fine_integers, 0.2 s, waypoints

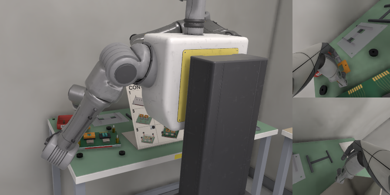R 585 -141 217, 0 0 -100, 56 -83 0, 18, tips 16 26 122, 17 74 124, 7 47 80, -11 44 71. L 616 184 30, -1 -8 -100, -97 26 -1, 22, tips 15 -24 123, 18 -76 124, 7 -48 68, -11 -47 60. Base. Camera -638 564 589, 83 -48 -30, -49 -87 4
58523,-14134,21657,30024,9131,32,1820,1568,2624,12226,1727,7447,12370,705,4682,7992,-1081,4358,7132,61576,18393,2989,18710,-24473,880,2218,1521,-2359,12264,1764,-7557,12400,681,-4837,6818,-1087,-4656,6024,0,0,0

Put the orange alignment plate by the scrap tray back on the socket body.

58560,-14174,21598,30032,9171,53,1939,1590,2611,12227,1785,7359,12369,706,4718,7945,-1079,4357,7071,60214,18011,5989,18791,-24577,815,767,1622,-3450,11981,1910,-6484,12080,679,-4845,6873,-1086,-4664,6084,-3,0,-3
